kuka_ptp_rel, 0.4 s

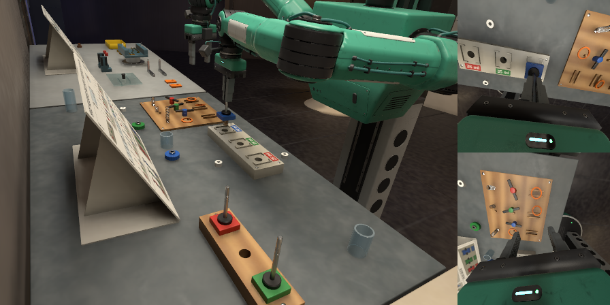R joints -1 116 2 127 -69 74 -71, 403 -422 185, 0 0 -100, -96 -28 0, 60. L joints 95 -3 -90 97 -85 89 -80, 424 -162 134, 0 1 -100, 0 -100 -1, 7. Torso joints 580. Base. Camera 888 658 453, -45 -76 -48, -88 47 7

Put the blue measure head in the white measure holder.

R: PTP_REL {A1 0.18, A2 -0.11, A3 -0.20, A4 -0.03, A5 -0.06, A6 0.05, A7 -0.10}
L: PTP_REL {A1 -0.55, A2 -0.33, A3 -0.65, A4 -0.23, A5 -0.63, A6 -0.51, A7 0.06}
L: GRIP(0.0)
